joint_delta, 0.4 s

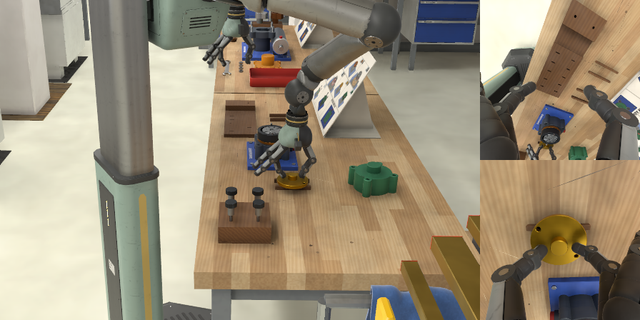R joints 75 43 -126 122 -53 -31 7, 297 -204 40, -3 1 -100, -90 44 3, 34, tips 0 -27 145, 23 101 130, 0 25 146, -23 102 129. L joints 107 63 -124 123 -70 -3 -41, 416 322 218, 0 0 -100, 99 -15 0, 69, tips 0 44 145, 23 -102 129, 0 -42 147, -23 -102 129. Torso joints 922. Base. Camera -657 -1524 806, 47 78 -41, 86 -51 1

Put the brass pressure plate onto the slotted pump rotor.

R500500500499501502498487t500506500i500502499m500492500r500500500 L500500500500500500500501t500500499i500500500m500500500r500500499 B500500500
